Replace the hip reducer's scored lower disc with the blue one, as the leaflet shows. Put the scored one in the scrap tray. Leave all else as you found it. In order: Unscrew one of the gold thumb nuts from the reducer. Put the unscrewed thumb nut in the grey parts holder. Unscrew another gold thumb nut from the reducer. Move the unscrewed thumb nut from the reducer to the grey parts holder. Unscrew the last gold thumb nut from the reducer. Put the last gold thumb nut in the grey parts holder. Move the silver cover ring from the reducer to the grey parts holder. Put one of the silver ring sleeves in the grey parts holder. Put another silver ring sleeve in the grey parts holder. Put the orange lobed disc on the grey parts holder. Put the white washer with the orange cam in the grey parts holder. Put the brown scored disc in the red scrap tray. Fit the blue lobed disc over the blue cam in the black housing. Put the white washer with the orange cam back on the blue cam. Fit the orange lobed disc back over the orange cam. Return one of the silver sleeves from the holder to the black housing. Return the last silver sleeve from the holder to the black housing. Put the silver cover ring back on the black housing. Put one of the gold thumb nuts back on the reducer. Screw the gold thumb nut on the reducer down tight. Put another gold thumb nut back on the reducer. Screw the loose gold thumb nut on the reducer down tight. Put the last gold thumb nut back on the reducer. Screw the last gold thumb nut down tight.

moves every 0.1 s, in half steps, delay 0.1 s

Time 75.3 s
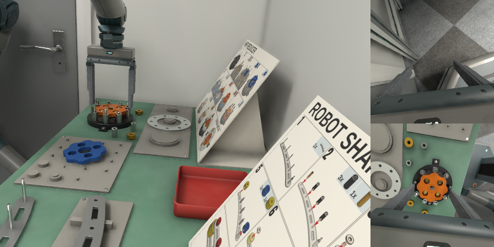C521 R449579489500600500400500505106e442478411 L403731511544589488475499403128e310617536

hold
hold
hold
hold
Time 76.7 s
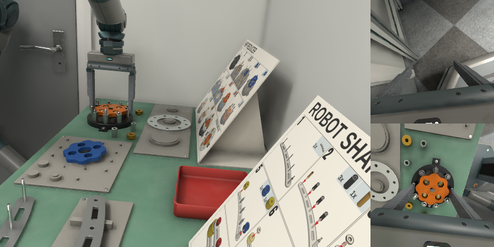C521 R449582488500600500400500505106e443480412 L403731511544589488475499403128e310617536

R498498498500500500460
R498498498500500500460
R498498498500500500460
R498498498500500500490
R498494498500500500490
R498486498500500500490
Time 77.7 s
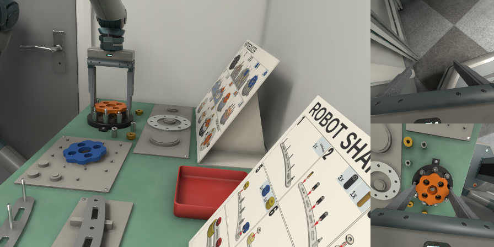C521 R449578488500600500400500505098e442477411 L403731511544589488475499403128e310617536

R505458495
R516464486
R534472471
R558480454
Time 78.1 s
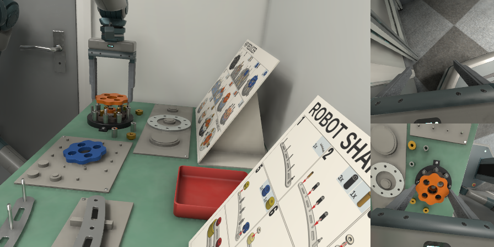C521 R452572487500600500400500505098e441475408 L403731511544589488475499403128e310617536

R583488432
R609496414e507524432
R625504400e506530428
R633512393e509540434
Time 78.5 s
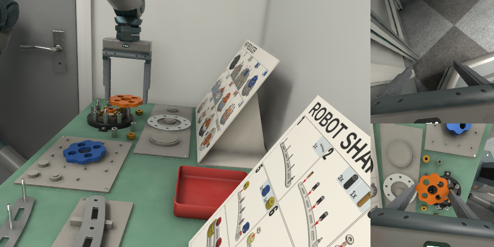C521 R468571475499600500400499505098e442478398 L403731511544589488475499403128e310617536

R627522398e511548446
R615532409e511550460
R593542427e511548474
R567548446
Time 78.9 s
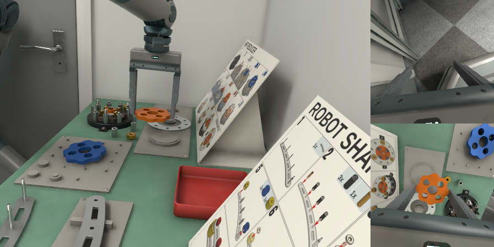C521 R487576460499600500400499505098e444486390 L403731511544589488475499403128e310617536

R542548466
R520546483
R507536493
R500526498
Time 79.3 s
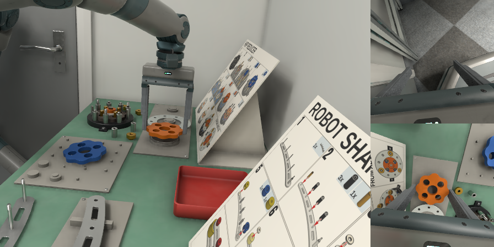C521 R493584455500600500400500505098e445492389 L403731511544589488475499403128e310617536

hold
R498504500
R498500500500500500510
R498498500500500500508
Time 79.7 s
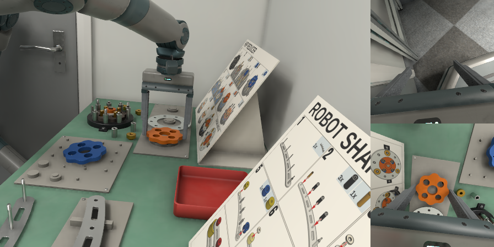C521 R493586455500600500400500505108e446493389 L403731511544589488475499403128e310617536

hold
hold
hold
hold
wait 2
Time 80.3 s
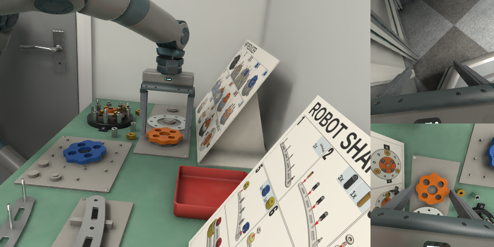C521 R493586455500600500400500505106e446493389 L403731511544589488475499403128e310617536

hold
R498490500
R498482500
R498470500
R496462501
R487458506
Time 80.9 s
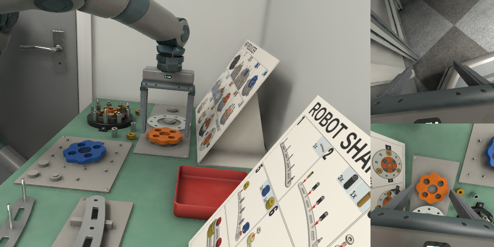C521 R493583455500600500400500505106e445491389 L403731511544589488475499403128e310617536

R472456518
R450458535
R426458553500500500460
R399464571500500500460e490454530
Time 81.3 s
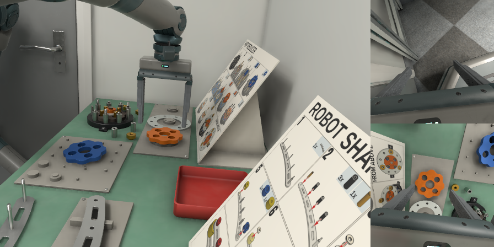C521 R488576459500600500400500505106e444486390 L403731511544589488475499403128e310617536

R379470585500500500460e488448542
R364478596500500500476
R362484598
R373492588
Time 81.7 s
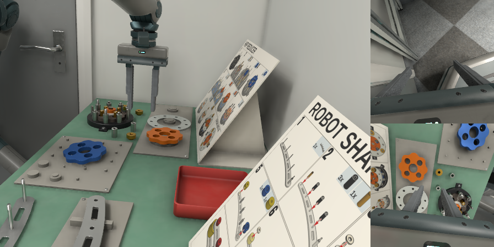C521 R469572472501600500400501505052e442477398 L403731511544589488475499403128e310617536

R389500574
R417508556
R441518540
R465530521
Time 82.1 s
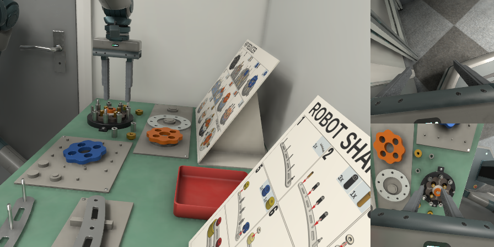C521 R452572484501600499400501505052e441475407 L403731511544589488475499403128e310617536

R481542511
R492548501e510524511
R496548499e509524509
R498538498e507518507
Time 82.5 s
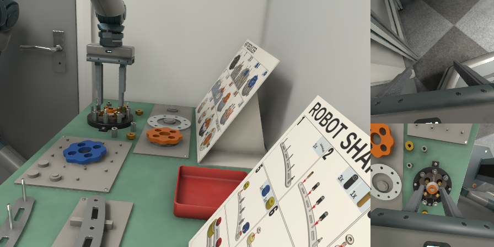C521 R449579487500600499400500505052e442478409 L403731511544589488475499403128e310617536

R498526498
hold
hold
hold
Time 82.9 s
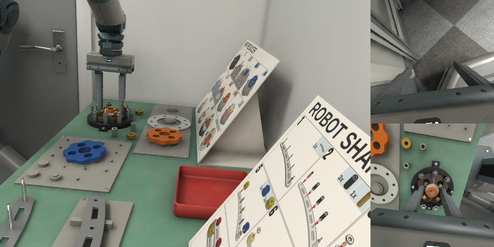C521 R449583487500600500400500505052e443480410 L403731511544589488475499403128e310617536

R498500498
hold
hold
R498498500500500500482
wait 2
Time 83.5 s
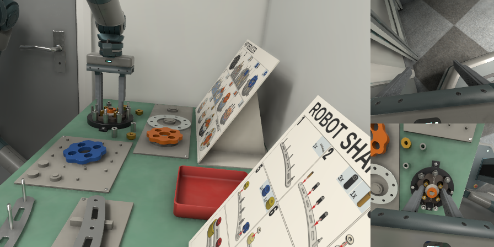C521 R449584487500600500400500505041e443480410 L403731511544589488475499403128e310617536

hold
R498494498
R498486498500500500491
R498474498
R498464498
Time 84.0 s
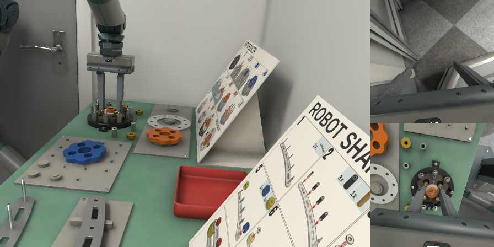C521 R449583487500600499400500505041e443479410 L403731511544589488475499403128e310617536

R498454498
R498450498
R497452492
R496458482
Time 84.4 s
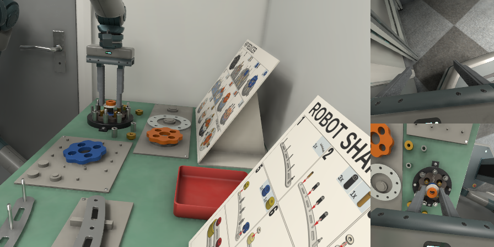C521 R449576487500600500400500505041e441475408 L403731511544589488475499403128e310617536

R493466465
R488476443
R485486417
R479494394e482482400
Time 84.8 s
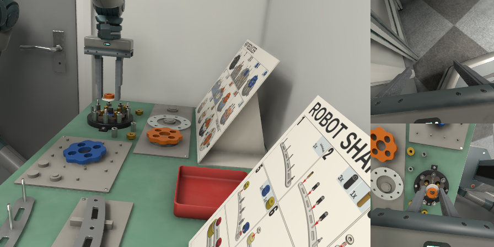C521 R448571481500600500400500505041e440472400 L403731511544589488475499403128e310617536

R476504384e480486396
R477516390
R480532412
R485548435
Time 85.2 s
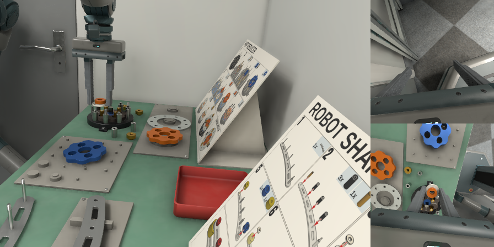C521 R445572463500600500400500505041e437471384 L403731511544589488475499403128e310617536

R490562459
R495570478
R497568490
R497560496
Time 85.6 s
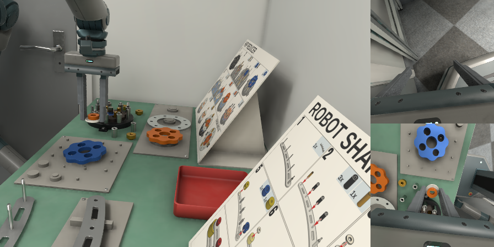C521 R444582456500600500400500505041e439477381 L403731511544589488475499403128e310617536

R498546498
R498530500
Re503504508
R498504500
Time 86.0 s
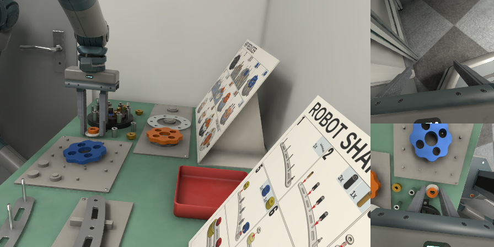C521 R444589456500600499400500505041e441481382 L403731511544589488475499403128e310617536

R498500500502500500511
hold
hold
hold
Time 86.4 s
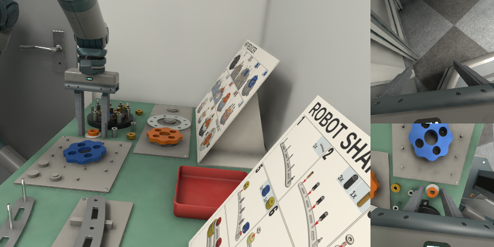C521 R444590456500600500400500505052e441481382 L403731511544589488475499403128e310617536

hold
hold
R498486500
R498470500
R498448500
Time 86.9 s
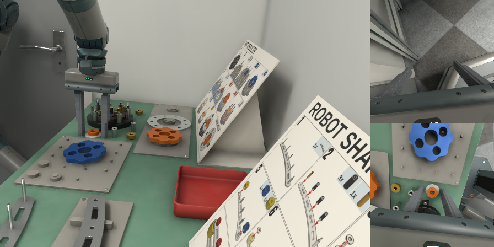C521 R444589456500600500400500505052e440480382 L403731511544589488475499403128e310617536

R498432502
R500424512
R506424527
R510440555
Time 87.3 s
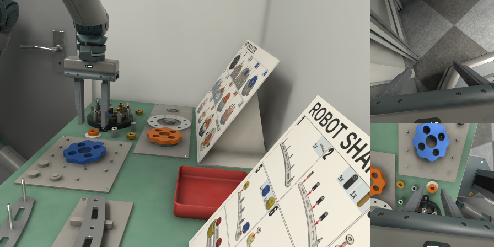C521 R444579457500600501400500505052e437474381 L403731511544589488475499403128e310617536

R515458579498500500540e508480574
R519480596498500500540e515494595
R520494600500500498540
R516504585500500500513
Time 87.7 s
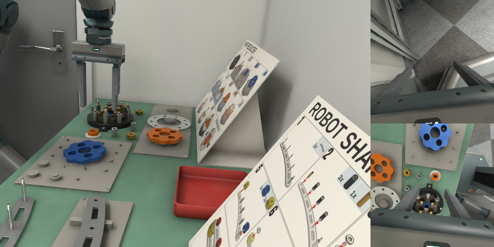C521 R447572469500600499400500505097e439472394 L403731511544589488475499403128e310617536

R511508563
R507506535
R502504516502500498500
hold
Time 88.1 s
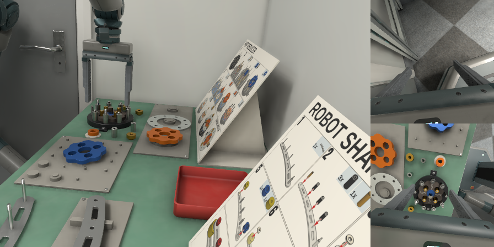C521 R449574480499600499400499505104e441474402 L403731511544589488475499403128e310617536

hold
hold
hold
R498504500
R498512500
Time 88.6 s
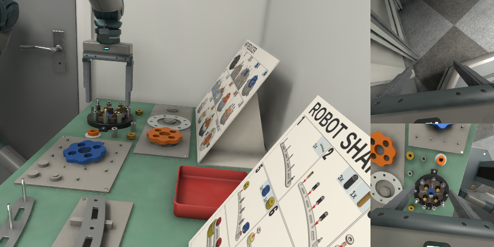C521 R449574480500600500400500505104e441474402 L403731511544589488475499403128e310617536

R498526498
R498534498
R498532498
R498524500
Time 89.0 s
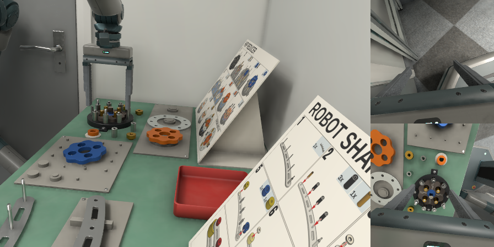C521 R449578480500600500400500505104e442477403 L403731511544589488475499403128e310617536

hold
R498506498
hold
R498500498
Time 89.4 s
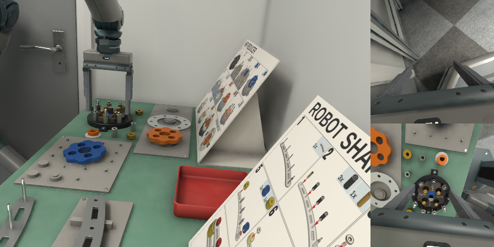C521 R449580480500600500400500505104e442478403 L403731511544589488475499403128e310617536

hold
hold
R498506500
R498516498
R498524498
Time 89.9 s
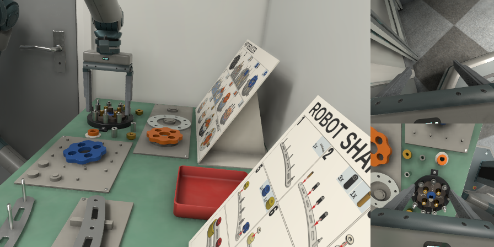C521 R449582480500600500400500505104e443479403 L403731511544589488475499403128e310617536

R498526498
R498520498
R498514498
hold
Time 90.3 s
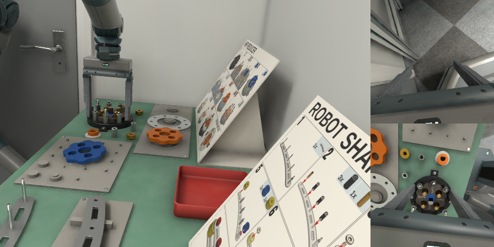C521 R449585480500600500400500505104e443481404 L403731511544589488475499403128e310617536

hold
hold
hold
R500498500500500500460
R500498500500500500460
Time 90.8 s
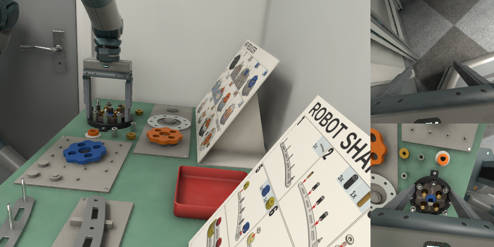C521 R449586480500600500400500505102e444481404 L403731511544589488475499403128e310617536

R498498500500500500460
R498498498500500500490
R498494498500500500490
R498486498500500500490
R498472498
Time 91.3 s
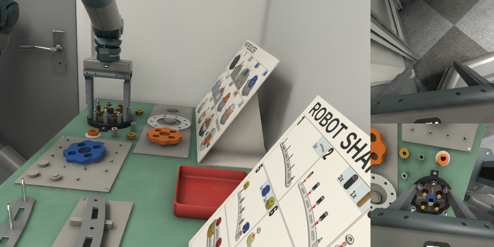C521 R449586480500600500400500505093e444481404 L403731511544589488475499403128e310617536

R498458500e490472497
R498444500
R498434500
R499436492
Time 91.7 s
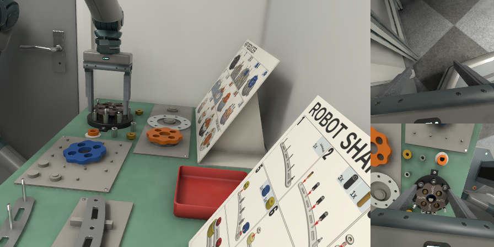C521 R449578480500600500400500505093e442476403 L403731511544589488475499403128e310617536

R503446477
R508460453
R514472425
R524482394
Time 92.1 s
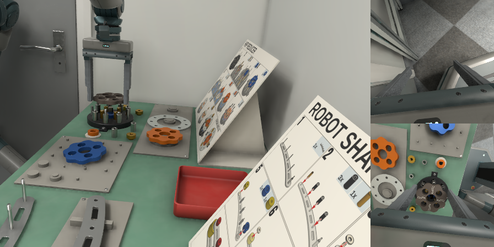C521 R450571474500600500400500505093e439472396 L403731511544589488475499403128e310617536

R534492366500498500500e477504376
R548498348e471512365
R557504341e467520363
R567506341e466528371
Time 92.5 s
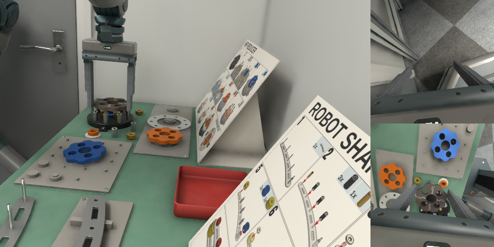C521 R457570452500600500400500504093e435474375 L403731511544589488475499403128e310617536

R575510344e466534384
R586512349e468538399
R593514354e472540415
R602514361e479542434
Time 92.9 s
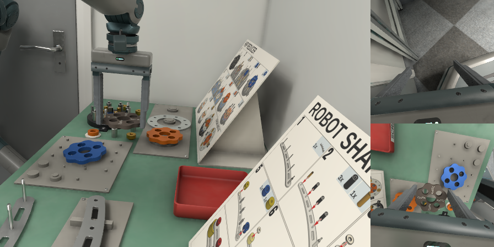C521 R471572427500600500400500504093e430480357 L403731511544589488475499403128e310617536

R609516366e487544451
R616516373e498544470
R623514380500498498500e511546488
R630514385e521546507
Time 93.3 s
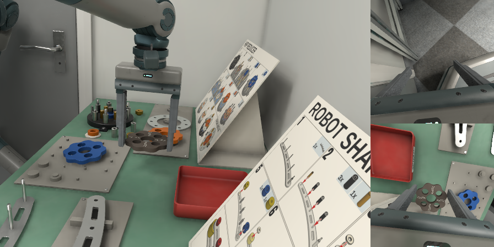C521 R489575406499600501400499504093e429487350 L403731511544589488475499403128e310617536

R637514392
R632514403
R620512421
R597510440
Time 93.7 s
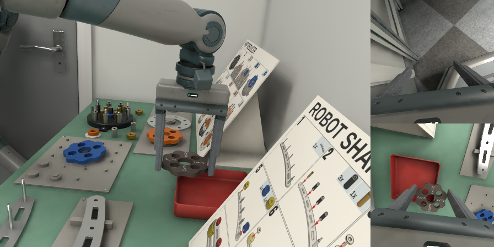C521 R510578389499600501400499503093e434495355 L403731511544589488475499403128e310617536

R571508460
R545504478
R525500490
hold
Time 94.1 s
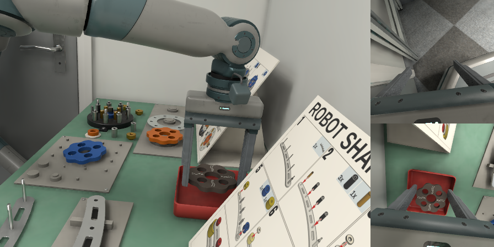C521 R520580383500600500400500503093e438500361 L403731511544589488475499403128e310617536

hold
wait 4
R499494504
hold
hold
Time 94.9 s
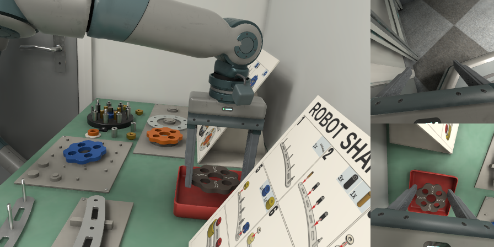C521 R521580383500600500400500503093e439500362 L403731511544589488475499403128e310617536

hold
hold
R496504501500502500500
R496512501500504500500
R496526501
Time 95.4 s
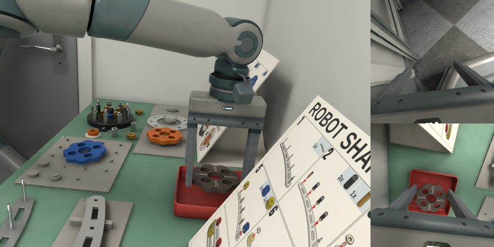C521 R521580383500600500400500504093e439501362 L403731511544589488475499403128e310617536

R498536500
R498540500
R498538500
R496526501
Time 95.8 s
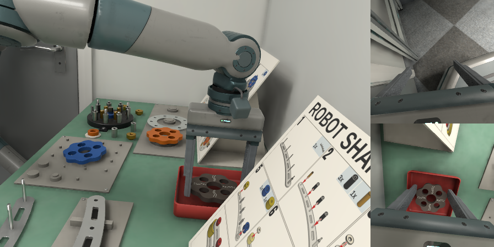C521 R521587383500600500400500505093e439504362 L403731511544589488475499403128e310617536

R496514503
hold
R498500502500500500510
R498498500500500500508
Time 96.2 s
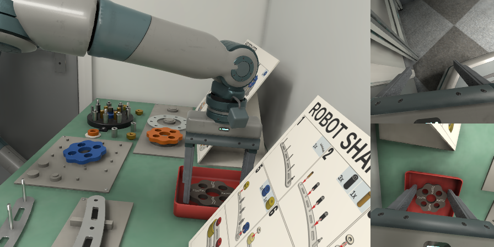C521 R520589383500600500400500505103e439505361 L403731511544589488475499403128e310617536

hold
hold
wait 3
R498484502
R498470502
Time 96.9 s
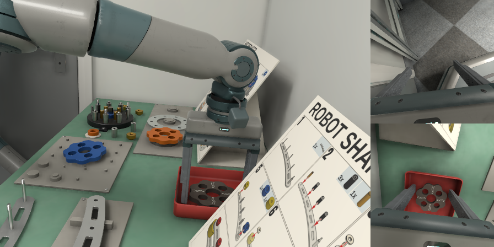C521 R520589383500600500400500505101e439505361 L403731511544589488475499403128e310617536

R498454502
R496448503
R485450506500502500500
R469458512500504500500e486460484
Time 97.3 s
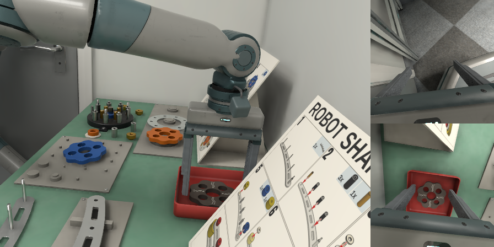C521 R520582383500600500400500505101e439501361 L403731511544589488475499403128e310617536

R443472524500506500500e473456463
R416480538500508500503e463454449
R384490552500510500500
R361494564500510500500
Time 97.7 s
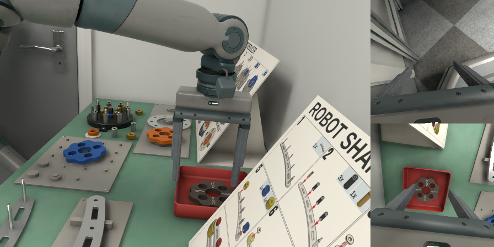C521 R511578387500600500400500509104e433494353 L403731511544589488475499403128e310617536

R346500570500510502500
R341502574500510502500e455462454
R339506575500512502500e461466463
R337508575500512502500e468468474
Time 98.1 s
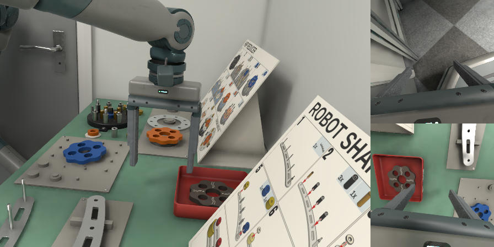C521 R488578398501600499401501514104e424487344 L403731511544589488475499403128e310617536

R337510575503512504500e475472483
R340510572503510504500
R356510566503510504500
R375510558500510502500
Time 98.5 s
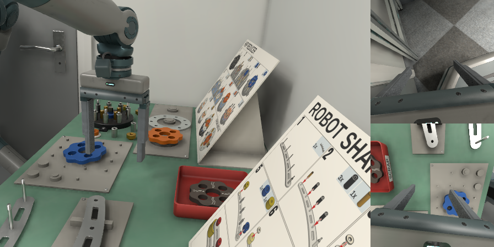C521 R462580410501600500402501521104e421482342 L403731511544589488475499403128e310617536

R405508543500508502500
R432506532500506502500e506492513
R460504520e503494508
Re503496506
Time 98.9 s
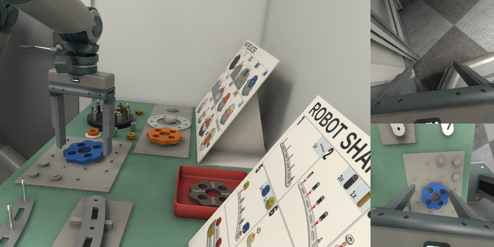C521 R447581417501600500403501525104e421481344 L403731511544589488475499403128e310617536

hold
hold
hold
hold
hold
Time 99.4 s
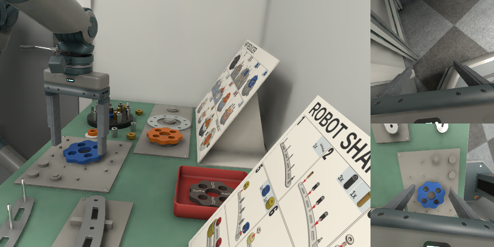C521 R446582417500600500403500525104e421480344 L403731511544589488475499403128e310617536

hold
R498500500
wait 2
R498498498509500491500
R496498499518500483500
R496502499518500483500
R496508501
